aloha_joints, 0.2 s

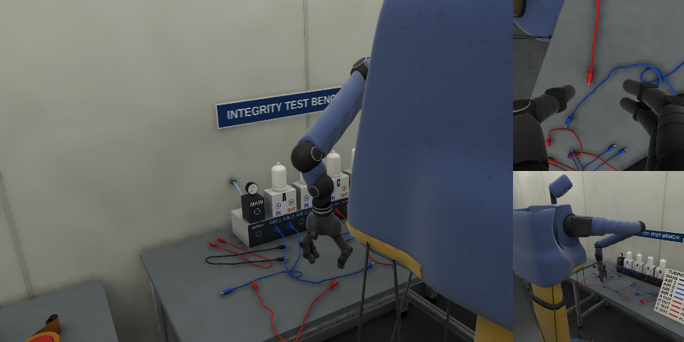R joints 82 20 -122 123 -73 -25 172, 483 -86 95, 5 -13 -99, 94 34 0, 69, tips 0 -46 175, 15 45 177, -15 45 177. Torso joints 934. Base. Camera -361 719 799, 79 -52 -32, -57 -82 -6
[1.439, 0.355, -2.122, 2.145, -1.270, -0.443, 3.010, 0.45, 0.000, -0.046, 0.175, 0.015, 0.045, 0.177, -0.015, 0.045, 0.177, 0.934, 0.000, 0.000, 0.000]

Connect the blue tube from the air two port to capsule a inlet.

[1.432, 0.425, -2.133, 2.164, -1.259, -0.463, 3.018, 0.32, 0.000, -0.036, 0.161, 0.015, 0.033, 0.160, -0.015, 0.033, 0.160, 0.934, 0.000, 0.000, 0.000]
